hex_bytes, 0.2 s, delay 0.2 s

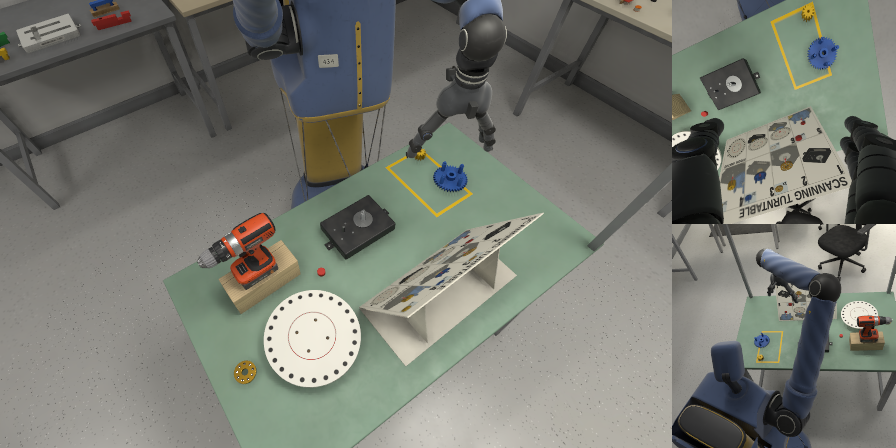R 247 653 649, 0 100 0, 99 0 16, 152, tips 0 -92 177, 15 90 178, -15 90 178. Base. Camera 1853, -3 83 55, 100 3 0

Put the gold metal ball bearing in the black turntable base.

6C86268D37EE8068942778008377F98007B27F98007B27F9800800800
